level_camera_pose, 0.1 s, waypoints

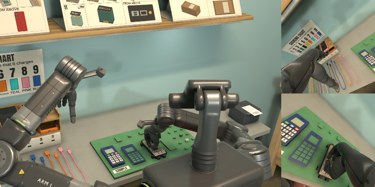R 101 835 1091, 11 98 -16, -43 19 89, 0, tips 17 36 106, 19 56 108, 7 43 68, -10 41 60, -21 41 54. L -215 561 915, 0 100 0, 49 0 -87, 96, tips 15 12 123, 21 -106 124, 4 -106 125, -13 -107 122, -28 -104 102. Base. Camera 864, 3 46 89, 100 -6 0
R525709523511598484457519589000t500500500i500500500m500500500r500500500l500500500 L446640479500600500549500413096t500500500i500500500m500500500r500500500l500500500 B500500500

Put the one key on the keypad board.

R525709523511598484458519589000t500503499i500498499m500500502
